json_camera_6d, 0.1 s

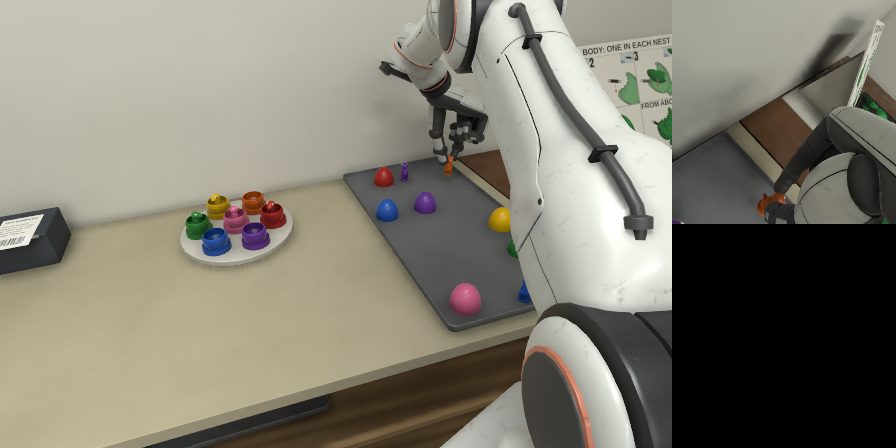R 267 -163 1029, 6 83 55, 85 -33 41, 1, tips 21 50 176, 23 82 177, 9 62 95, -14 59 84, -31 58 76. Base. Camera 521, -6 -84 -55
{"arm": {"position": [0.267, -0.163, 1.029], "rotation": [-0.526, -0.441, 0.727, 0.848, -0.332, 0.413], "gripper": 0.001, "thumb": [0.021, 0.050, 0.176], "index": [0.023, 0.082, 0.177], "middle": [0.009, 0.062, 0.095], "ring": [-0.014, 0.059, 0.084], "little": [-0.031, 0.058, 0.076]}, "base": [0.000, 0.000, 0.000]}

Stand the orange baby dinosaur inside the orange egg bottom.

{"arm": {"position": [0.248, -0.195, 1.002], "rotation": [-0.570, -0.425, 0.703, 0.820, -0.347, 0.455], "gripper": 0.000, "thumb": [0.022, 0.053, 0.175], "index": [0.023, 0.079, 0.176], "middle": [0.009, 0.062, 0.094], "ring": [-0.015, 0.060, 0.083], "little": [-0.030, 0.058, 0.076]}, "base": [0.000, 0.000, 0.000]}
